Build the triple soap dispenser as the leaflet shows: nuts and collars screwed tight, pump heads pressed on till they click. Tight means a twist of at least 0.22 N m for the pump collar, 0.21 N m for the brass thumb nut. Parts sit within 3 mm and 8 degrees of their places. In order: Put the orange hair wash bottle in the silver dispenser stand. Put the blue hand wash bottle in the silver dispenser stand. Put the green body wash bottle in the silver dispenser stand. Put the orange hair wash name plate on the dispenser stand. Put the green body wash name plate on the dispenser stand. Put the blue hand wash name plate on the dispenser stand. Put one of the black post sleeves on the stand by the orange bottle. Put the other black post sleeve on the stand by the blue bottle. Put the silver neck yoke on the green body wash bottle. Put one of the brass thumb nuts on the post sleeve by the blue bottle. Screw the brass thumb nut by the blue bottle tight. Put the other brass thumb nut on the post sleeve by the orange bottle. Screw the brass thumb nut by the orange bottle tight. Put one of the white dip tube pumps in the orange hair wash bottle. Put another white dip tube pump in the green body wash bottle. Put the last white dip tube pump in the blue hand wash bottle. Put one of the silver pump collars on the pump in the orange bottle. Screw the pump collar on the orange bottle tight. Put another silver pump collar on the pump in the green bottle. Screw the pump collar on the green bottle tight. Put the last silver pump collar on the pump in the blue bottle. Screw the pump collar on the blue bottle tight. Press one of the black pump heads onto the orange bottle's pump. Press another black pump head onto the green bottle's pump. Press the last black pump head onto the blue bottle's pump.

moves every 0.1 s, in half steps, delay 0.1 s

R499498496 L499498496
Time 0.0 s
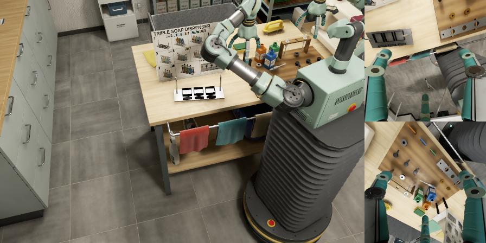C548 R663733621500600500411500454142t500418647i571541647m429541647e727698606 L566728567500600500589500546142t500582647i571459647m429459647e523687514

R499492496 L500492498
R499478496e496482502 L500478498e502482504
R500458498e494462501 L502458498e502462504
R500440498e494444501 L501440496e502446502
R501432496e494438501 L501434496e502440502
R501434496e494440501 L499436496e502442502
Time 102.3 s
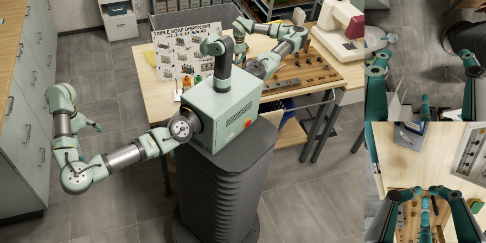C548 R564772604499600505517495598017t500484647i514508646m486508647e626712566 L391732433500600500572500569142t500582647i571459647m429459647e410702372

R608510591494518499500
R595508579496516499500
R577506563496512499500
R549502540498508500500
R527498521
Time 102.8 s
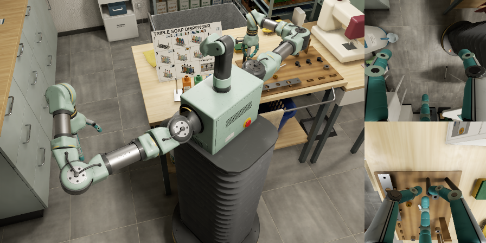C548 R584774621500600500528500596017t500484647i514508646m486508647e627712565 L391732433500600500572500569142t500582647i571459647m429459647e410702372

hold
hold
R502498498
hold
R502500498t500496500i504502500m496502500
R500514498t500489500i509505500m491505500
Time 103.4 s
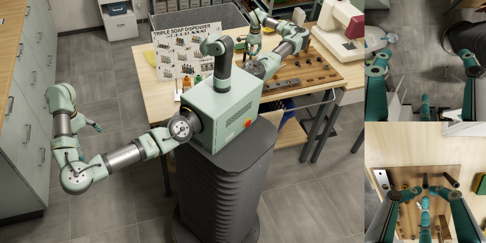C548 R588775624500600500530500595017t500484647i514508646m486508647e627712565 L391732433500600500572500569142t500582647i571459647m429459647e410702372

R500528498t500490500m491505500
R500538498500500498500
R500540498
R500538500
R502534500
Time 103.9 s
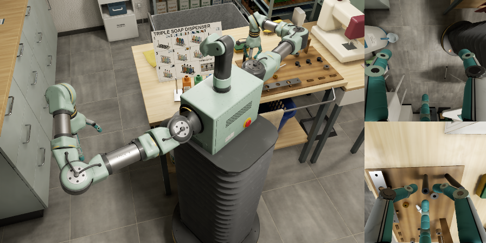C548 R588781624501600500530500595037t500473647i523513646m477513647e626712566 L391732433500600500572500569142t500582647i571459647m429459647e410702372

R502522500
R502512500
hold
hold
hold
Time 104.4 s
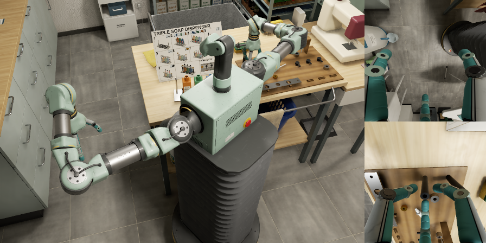C548 R588785625501600500530500595038t500473647i523513646m477513647e626713567 L391732433500600500573500569142t500582647i571459647m429459647e410702372

hold
hold
hold
R499496496
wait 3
Rt500504500i497498500m504498500
Rt500505500i496498500
R500498500t500505500m504497500
Rt500505500i496498500m504497500
R500498498t500505500i496498500m504497500
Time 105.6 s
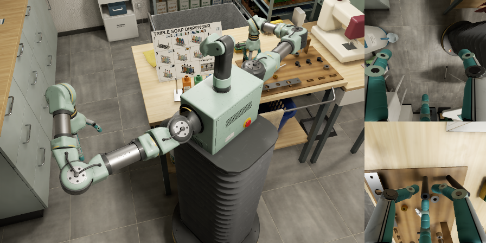C548 R587785624500600500530500595030t500478647i520512646m480512647e626713567 L391732433500600500572500569142t500582647i571459647m429459647e410702372

Rt500505500i496498500m505498500
Rt500505500i496498500m505498500
R502494498t500505500i496498500m505498500
R500476498t500505500i496498500m505497500
R500456500t500505500i496497500m505497500
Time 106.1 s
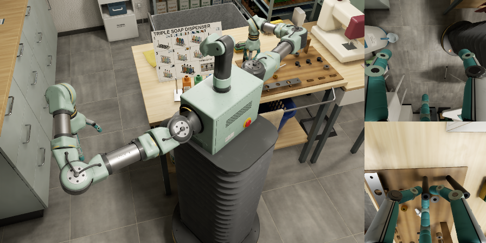C548 R587785624501600500530500595017t500485647i515509647m486508647e626713567 L391732433500600500572500569142t500582647i571459647m429459647e410702372

R500444498t500503498i496497497m505497497
R497442494502502500500t500509495i488493493m512493492
R480448486500506500500t500515491i481489487m519489486
R459454481500512500500t500516491i480489487m519489487
R430460473500522500500
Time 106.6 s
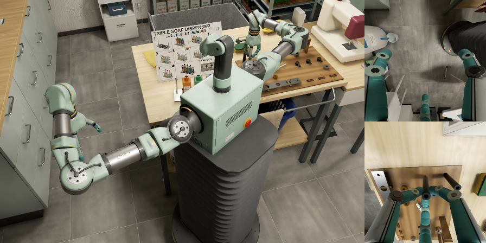C548 R586776624500600500531500595012t500487646i514507646m489506646e626712566 L391732433500600500572500569142t500582647i571459647m429459647e410702372

R403464464500530500500t500514492m517490489
R385462454500538500500
R378462447500540500500
R374462444500542500500
R370464444500542500500
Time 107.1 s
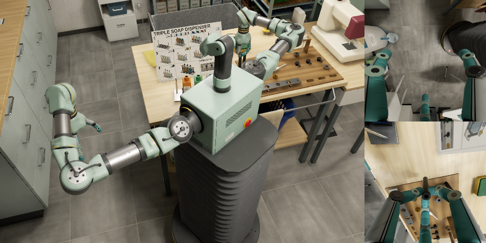C548 R569769617501600500549500587011t500488646i514508646m489506645e621710571 L391732433500600500572500569142t500582647i571459647m429459647e410702372

R370462446500542502500e426476550
R370460446500542502500e420470549
R372460446500542502500e412474550
R372462446500542500500e403476549
R374460444498542500500m518491489
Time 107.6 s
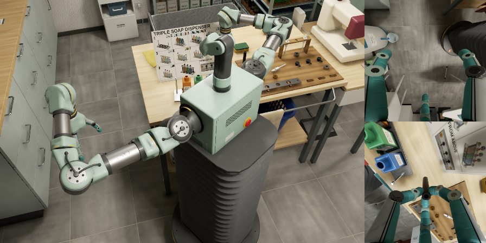C548 R543762607500600501571499570011t500488646i514508646m489506645e608706580 L391732433500600500573500569142t500582647i571459647m429459647e410702372

R374458442500542502500
R374456444500542502500
R372456448500542502500
R372458448500542500500
R370460448498542500500
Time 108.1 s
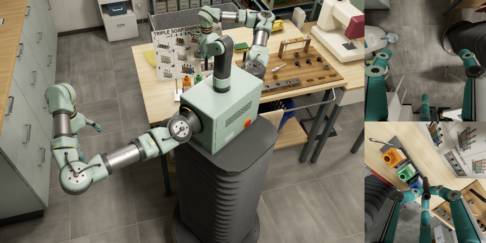C548 R518754597500600500588500547011t500488646i514508646m489506645e587702588 L391732433500600500572500569142t500582647i571459647m429459647e410702372

R368466446500542500500
R366474447500542502500
R368488444500540502500
R376502445500538502500
R404516456500532502500m518492489
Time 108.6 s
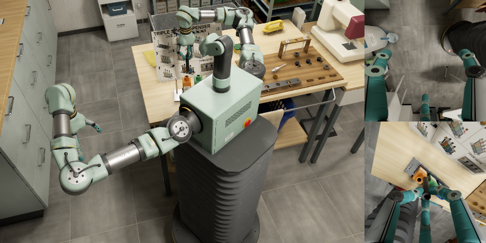C548 R491748587500600500598499521011t500488646i514508646m489506645e561699591 L391732433500600500572500569142t500582647i571459647m429459647e410702372

R436524470500522502500
R468520484500514502500
hold
hold
hold
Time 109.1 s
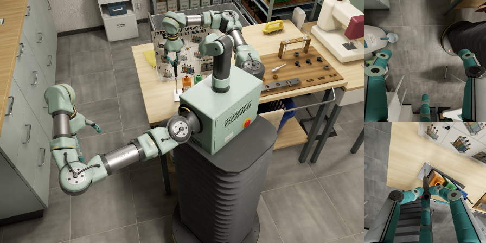C548 R478752581500600500600500505011t500488646i514508646m490507645e547702590 L391732433500600500572500569142t500582647i571459647m429459647e410702372

hold
hold
R502498500
hold
R504500501
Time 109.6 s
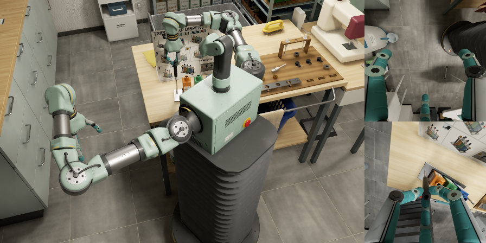C548 R477752581500600500600500505011t500488646i514508646m490507645e547702590 L391732433500600500572500569142t500582647i571459647m429459647e410702372

hold
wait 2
R504504499
R502510498t501514492i480489487m517492490
R502514498
R502516500
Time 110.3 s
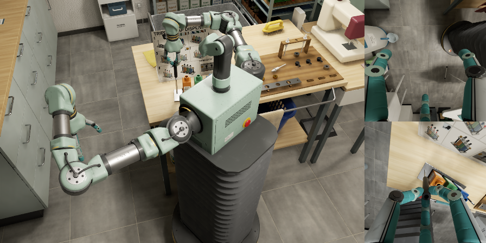C548 R477753581500600500600500505011t500488646i514508646m490507646e547702590 L391732433500600500572500569142t500582647i571459647m429459647e410702372

R504516499
R504514499
R504510499
Rt501514493
hold
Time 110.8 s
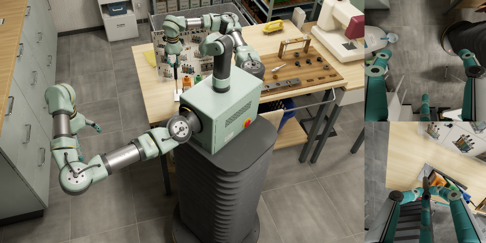C548 R477756581500600500600500505011t500488645i514508646m489507646e547704590 L391732433500600500572500569142t500582647i571459647m429459647e410702372

Rt501513493i479488487
Rt501514493m517493490
Rt501514492
Rt501514492
R504506498502500500500t501514492
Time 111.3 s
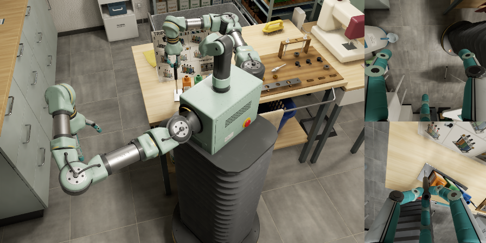C548 R477757581500600500600500505011t500488646i514508646m490507646e547705590 L391732433500600500572500569142t500582647i571459647m429459647e410702372

R501516496504500499500t501513492
R501528494506500499500t501513492
R501536492506500499500t501513493
R503550494t501513493
R502552498t501513493i479489486
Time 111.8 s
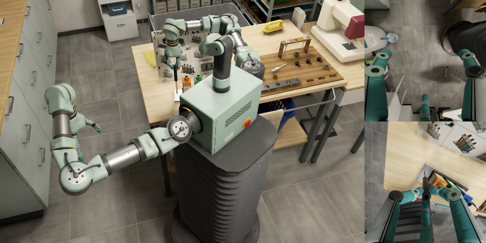C548 R477760580500600503600500505011t500488645i514508646m490507645e546706590 L391732433500600500572500569142t500582647i571459647m429459647e410702372

R502556498t501513493
R504558498t501513493
R504558498t501513493m516492491
R504560499t501513493
R504560499t502513493
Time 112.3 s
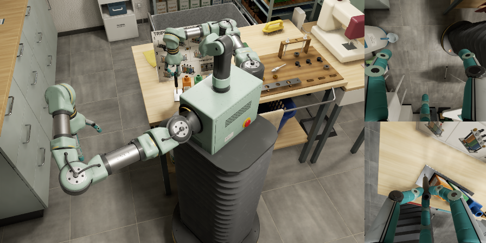C548 R477772580501600504600499505011t500488645i514508646m490507646e546713590 L391732433500600500573500569142t500582647i571459647m429459647e410702372

R502558502t502513493
R504550499t502513493
R504542499t502513493
R504526499t502513493
Rt502513493i479488486
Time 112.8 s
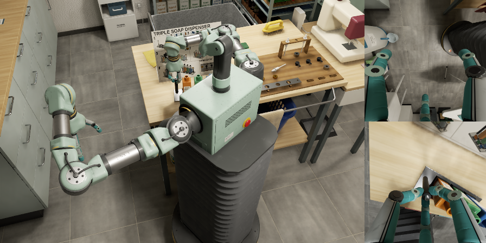C548 R477783580501600503600499505011t500488645i514508646m489507646e546720590 L391732433500600500572500569142t500582647i571459647m429459647e410702372

Rt502513493
Rt502513493
Rt502513493
Rt502513493
Rt501510495i484491490m513495493
Rt500503498i494497497m505498498
Rt500499500i501500500m499500500
Rt500498500i501501500m498501500
R502494500t500497500i502502500m497502500
R502476502t500496500i503502500m496502500
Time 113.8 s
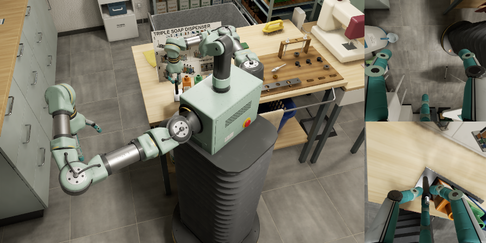C548 R477785580500600504600499505015t500486646i516509646m488507646e546721590 L391732433500600500572500569142t500582647i571459647m429459647e410702372

R500454502t500494500i505503500m494503500
R500434502t500494500i503501500
R502426502t500496501
R511434505m498501501
R524448511
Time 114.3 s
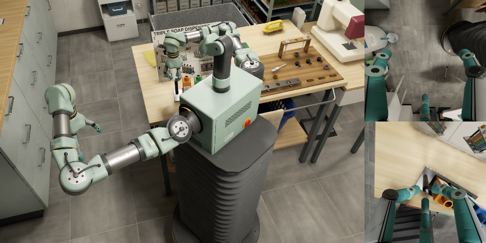C548 R477775580500600504600500505027t500479646i520511646m482511646e546716590 L391732433500600500573500569142t500582647i571459647m429459647e410702372

R552466528500502500500 L504496499
R581480546
R606488559e606496509
R623492567498504500500e617500503
R630494574
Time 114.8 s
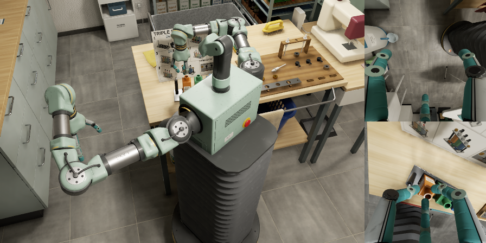C548 R489770587500600504600500504028t500478647i520511646m481511647e557711591 L391732433500600500573500569142t500582647i571459647m429459647e410702372

R631496578
R629500580498504500500
R629504580
R631506576
R630506572500504500500
